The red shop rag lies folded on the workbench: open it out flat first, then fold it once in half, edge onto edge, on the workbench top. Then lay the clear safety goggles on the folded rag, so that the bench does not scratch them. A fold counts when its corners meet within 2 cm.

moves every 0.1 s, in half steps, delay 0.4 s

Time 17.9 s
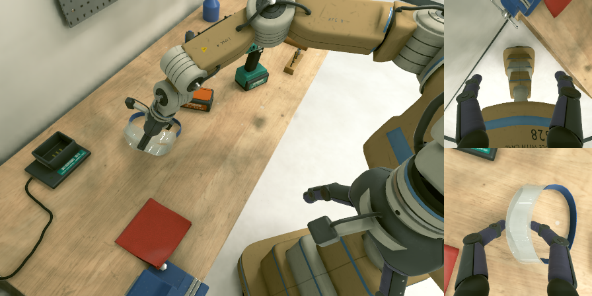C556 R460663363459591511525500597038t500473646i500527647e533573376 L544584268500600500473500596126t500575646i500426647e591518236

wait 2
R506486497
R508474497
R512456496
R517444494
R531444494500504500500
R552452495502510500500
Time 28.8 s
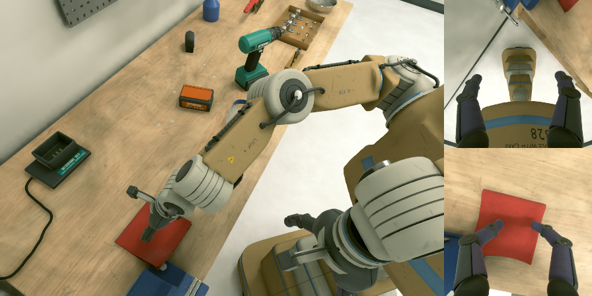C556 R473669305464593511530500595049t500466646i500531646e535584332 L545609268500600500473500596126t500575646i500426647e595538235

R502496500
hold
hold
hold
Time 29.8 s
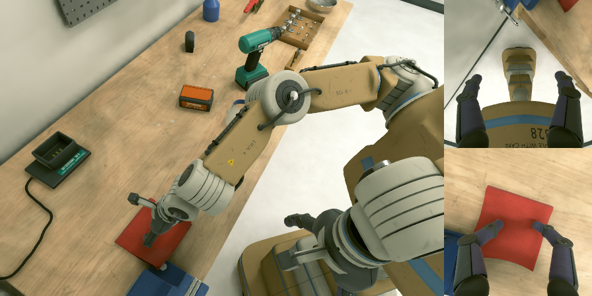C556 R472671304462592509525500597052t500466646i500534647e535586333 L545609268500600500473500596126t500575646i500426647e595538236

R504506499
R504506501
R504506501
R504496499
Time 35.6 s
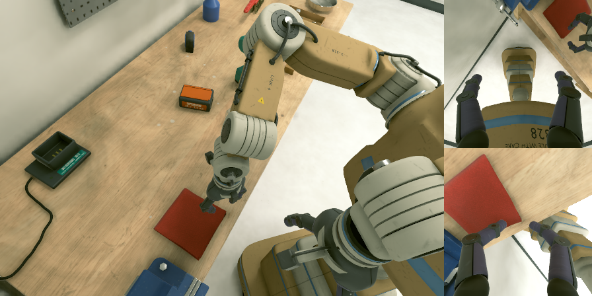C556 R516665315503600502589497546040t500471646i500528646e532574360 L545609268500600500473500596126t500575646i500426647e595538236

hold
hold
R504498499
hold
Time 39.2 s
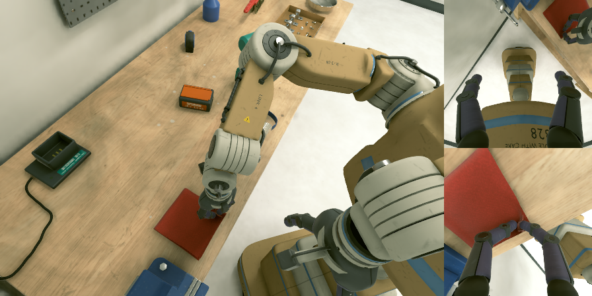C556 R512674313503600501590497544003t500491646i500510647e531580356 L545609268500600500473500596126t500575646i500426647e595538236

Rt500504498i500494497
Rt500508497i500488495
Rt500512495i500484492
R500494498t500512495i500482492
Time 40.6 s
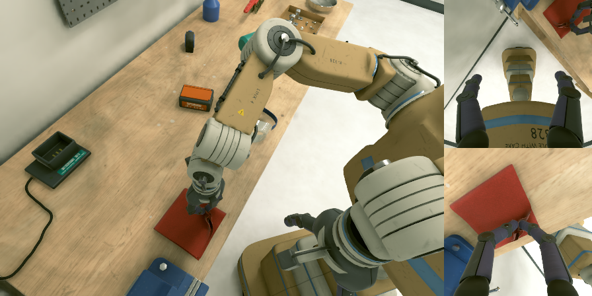C556 R503668314501600500587499550000t500493647i500508648e532577355 L545609268500600500473500596126t500575646i500426647e595538236

R450492529499464506500
R452494533501464506500e497520490
R456496530501464508500e496528488
R464500529501464510500e496522501
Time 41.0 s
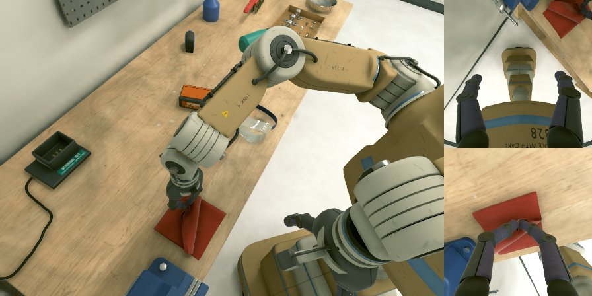C556 R491667317500600500576500565000t500493647i500508648e532577350 L545609268500600500473500596126t500575646i500426647e595538236

R470502530502464512500e497514510
R472502530502464514500e497510521
R474504530502466514500e497510523
R474504530504466514500e495512525
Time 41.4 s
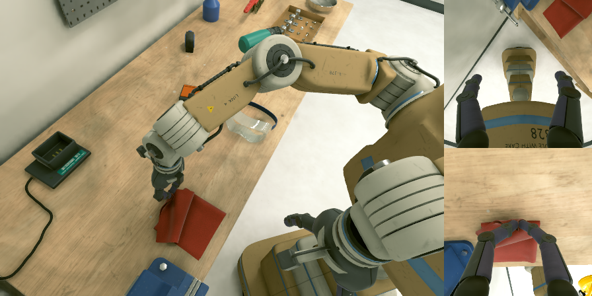C556 R480666324495600499556503583000t500493647i500508648e532580349 L545609268500600500473500596126t500575646i500426647e595538236

R476504530504466512500e495514523
R476508530504466512500e495516525
R476510530504468514500e496518529
R480512529504472512500
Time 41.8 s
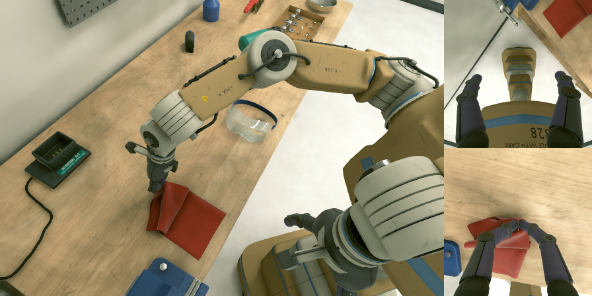C556 R473668331487599499532505595000t500493647i500508648e531582354 L545609268500600500473500596126t500575646i500426647e595538236

R486512528505478509500
R489510520503484510500
R494506513503488506500e497516508
Re496516501
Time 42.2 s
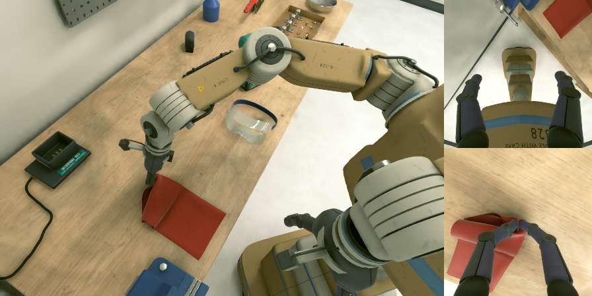C556 R467670337479598497508504600000t500493647i500508648e530584360 L545609268500600500473500596126t500575646i500426647e595538235

R502498502500498502500
R504496499500500502500
hold
hold
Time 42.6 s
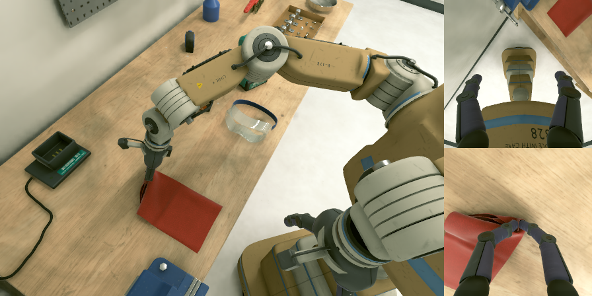C556 R464673341475597497496502600000t500493647i500508648e530586364 L545609268500600500473500596126t500575646i500426647e595538235

Ri500483492
Rt500504497i500491495
Rt500490499i500507498
Rt500480499i500518499
Rt500479500i500521500
Rt500488500i500515500
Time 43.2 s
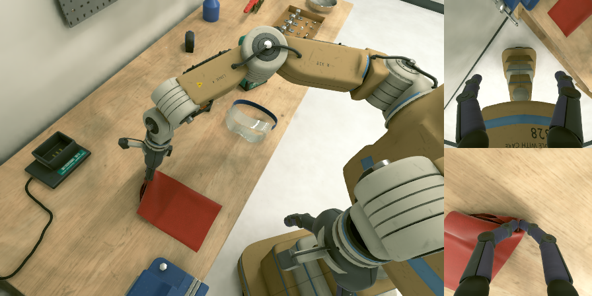C556 R464673341474596497496502600000t500493647i500508648e530587365 L545609268500600500473500596126t500575646i500426647e595538235

Ri500506500
hold
R504494499
R504486499
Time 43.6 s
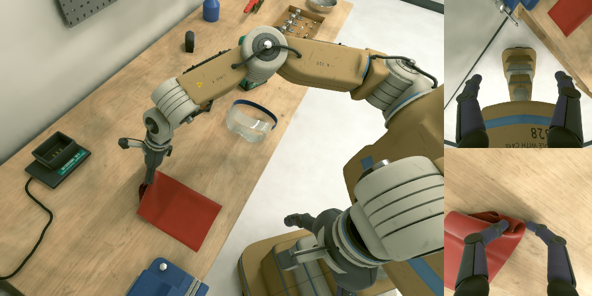C556 R464673341474596497496502600035t500473646i500525647e530587365 L545609268500600500473500596126t500575646i500426647e595538235

R504476499
R506464497500504500500
R506456497498508498500
R507460493496516499500
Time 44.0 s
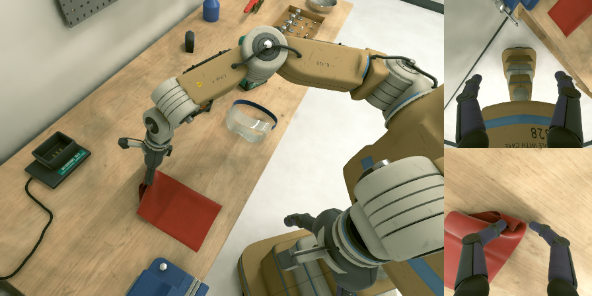C556 R464672341474596497496502600040t500471646i500528647e530587365 L545609268500600500473500596126t500575646i500426647e595538235

R509470491494524499500
R509478491494530497500
R509484489492534497500
R511486488492536497500
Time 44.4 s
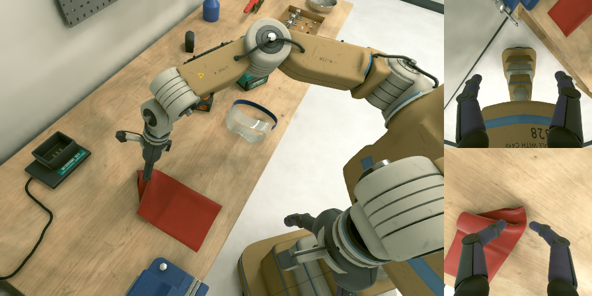C556 R464665341474597497500503600040t500471646i500528647e531583365 L545609268500600500473500596126t500575646i500426647e595538235

R513486488492536497500
R511486488490536497500
R511486488490536497500
R511486488492536497500
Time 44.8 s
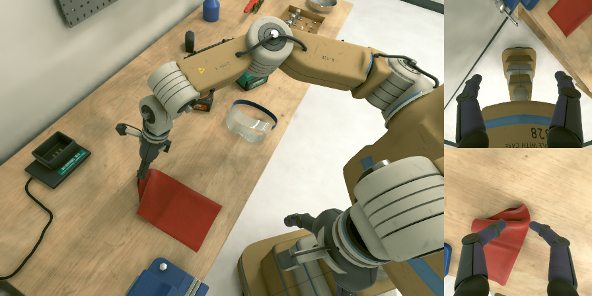C556 R465661339475597497523509597040t500471646i500528647e531581364 L545609268500600500473500596126t500575646i500426647e595538235

R511486488492536497500
R511486488492534497500
R511486488492536497500
R511488488492534497500
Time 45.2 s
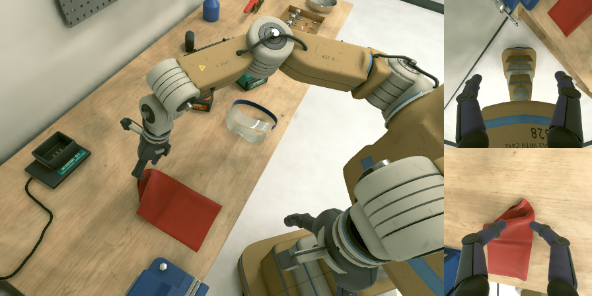C556 R466659337476597497548515587040t500471646i500528647e531581363 L545609268500600500473500596126t500575646i500426647e595538235

R511488488492530497500e501496490
R509490493494524499500e501494490
R507492495496516499500
hold
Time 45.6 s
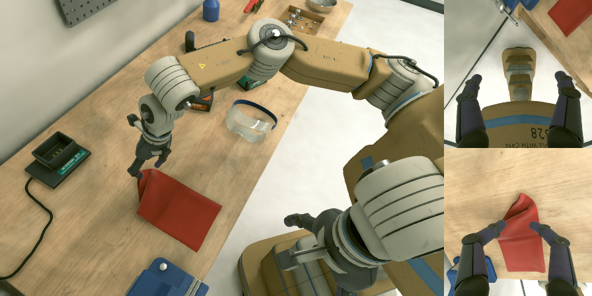C556 R468657334477597497569518570040t500471646i500528647e531581361 L545609268500600500473500596126t500575646i500426647e595538235

R506496499
hold
hold
hold
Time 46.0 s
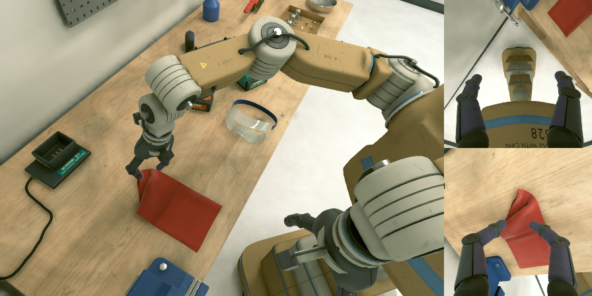C556 R468656333478597496579520558040t500471646i500528647e531580361 L545609268500600500473500596126t500575646i500426647e595538235

hold
hold
R506496497
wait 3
R504498497498506500500t500490500i500510500
R504500497496512499500
R505502495494522497500e500502482
R505504495491528495500
R503502494491532493500
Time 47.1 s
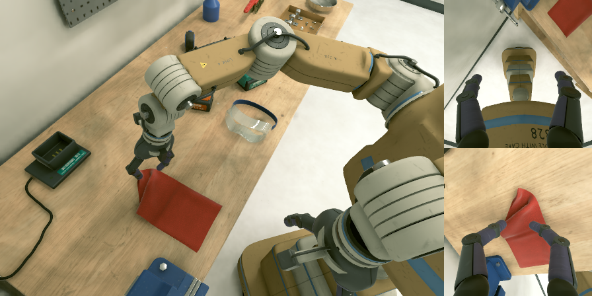C556 R468655333478598496579520558040t500471646i500528647e531580360 L545609268500600500473500596126t500575646i500426647e595538235

R503504495489534493500
R505504493489536493500
R505504495489536493500e501508480
R505504495489536493500
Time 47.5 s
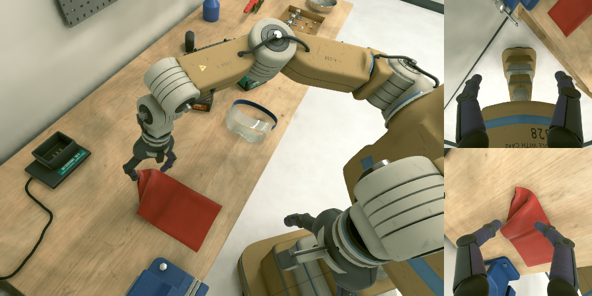C556 R468656332480598494587521545059t500462646i500537647e531580359 L545609268500600500473500596126t500575646i500426647e595538235

R505504495489536493500e498508488
R507506493489536493500
R505504495489534493500
R505504495489534493500
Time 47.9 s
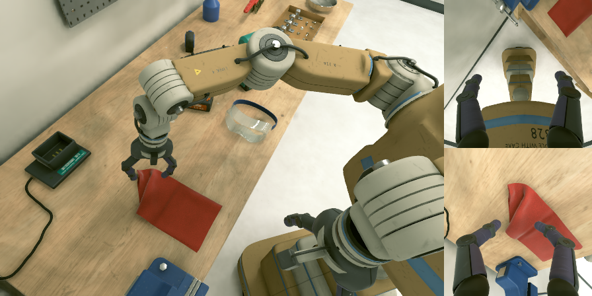C556 R468658331483598491596518519060t500461646i500537647e531582355 L545609268500600500473500596126t500575646i500426647e595538235

R505504495489536493500e499508496
R507504495489536493500
R507504495489536493500
R507506495489536493500
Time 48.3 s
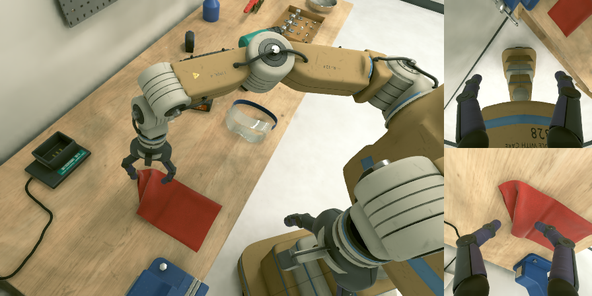C556 R468660330485598487599514492060t500461646i500537647e530584354 L545609268500600500473500596126t500575646i500426647e595538235

R505508495489534493500e499508506
R505514495491528495500e497510508
R508522497494520497500e499522504
R508534499496512499500
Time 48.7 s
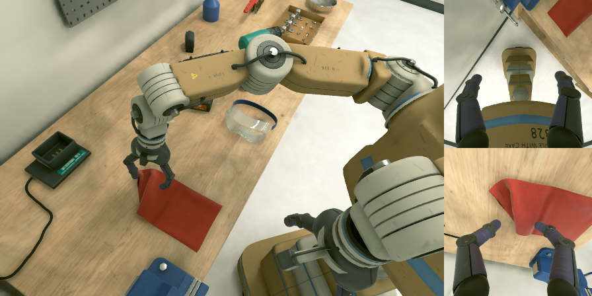C556 R468661329486598483594507466060t500461646i500537647e530585355 L545609268500600500473500596126t500575646i500426647e595538235

R506538499
R506532499
R506520499
R506508499
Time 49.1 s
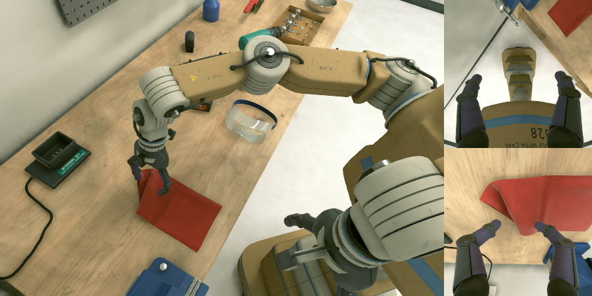C556 R468665328486597479584501446060t500461646i500537647e530588357 L545609268500600500473500596126t500575646i500426647e595538235

hold
hold
hold
hold
